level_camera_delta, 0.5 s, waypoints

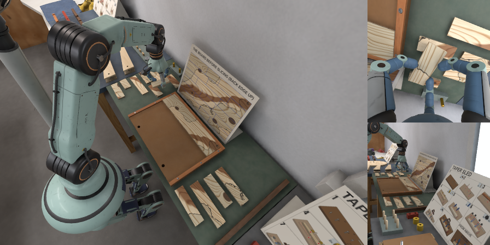R -123 638 661, 1 100 -5, -39 5 92, 42, tips 0 -32 133, 23 15 131, -22 16 131. Base. Camera 693, 0 84 54, 100 0 0

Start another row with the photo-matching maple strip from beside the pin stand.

R511500424501608502485t500506497i500496499m501495499 B500500500
